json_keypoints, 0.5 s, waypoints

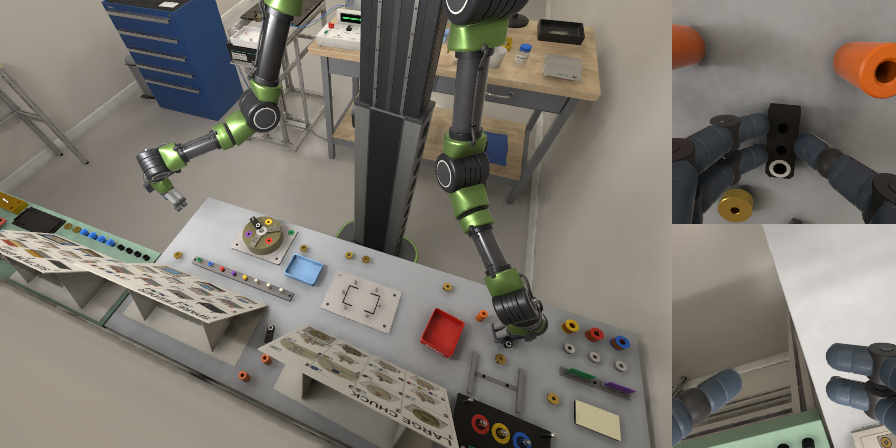R 486 -553 952, 0 0 -100, 9 100 0, 50, tips 0 -34 131, 12 33 132, -12 33 132. L 346 590 867, 0 0 -100, -45 89 0, 15, tips 0 15 144, 12 -18 146, -12 -17 146. Base. Camera 798 337 1808, -48 -32 -81, -50 86 -4
{"right": {"points": [485.8, -552.8, 1071.7, 483.0, -587.5, 951.7, 489.0, -517.9, 951.8], "thumb": [0.0, -34.1, 130.7], "index": [11.5, 33.0, 131.9], "middle": [-11.5, 32.7, 131.9]}, "left": {"points": [345.9, 589.8, 986.7, 338.5, 605.5, 866.6, 354.5, 574.0, 866.7], "thumb": [0.0, 15.2, 143.7], "index": [11.5, -17.5, 145.9], "middle": [-11.5, -17.0, 146.2]}, "base": [0.0, 0.0, 0.000]}

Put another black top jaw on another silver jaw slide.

{"right": {"points": [485.8, -552.7, 1071.9, 483.0, -587.6, 951.8, 489.0, -517.5, 951.9], "thumb": [0.0, -34.5, 131.0], "index": [11.5, 33.3, 132.0], "middle": [-11.5, 33.4, 132.0]}, "left": {"points": [347.8, 586.1, 1046.0, 343.9, 595.4, 926.0, 353.1, 577.0, 926.0], "thumb": [0.0, 8.2, 141.7], "index": [11.5, -9.5, 142.9], "middle": [-11.5, -8.0, 143.2]}, "base": [0.1, 0.0, 0.000]}
